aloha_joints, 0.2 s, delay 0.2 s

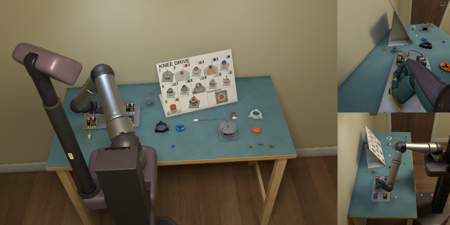R joints -19 73 27 78 89 -76 21, 615 183 43, 66 -6 -75, -9 -100 0, 0, tips 17 35 106, 19 54 108, 7 45 63, -10 42 56, -22 42 51. Torso joints 794. Base. Camera -791 -227 1429, 69 4 -72, -1 -100 -7
[-0.332, 1.276, 0.469, 1.363, 1.562, -1.335, 0.361, 0.00, 0.017, 0.035, 0.106, 0.019, 0.054, 0.108, 0.007, 0.045, 0.063, -0.010, 0.042, 0.056, -0.022, 0.042, 0.051, 0.794, 0.000, 0.000, 0.000]

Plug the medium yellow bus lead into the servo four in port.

[-0.336, 1.285, 0.468, 1.355, 1.561, -1.334, 0.362, 0.00, 0.019, 0.047, 0.100, 0.021, 0.043, 0.102, 0.007, 0.045, 0.063, -0.011, 0.043, 0.056, -0.021, 0.041, 0.051, 0.794, 0.000, 0.000, 0.000]
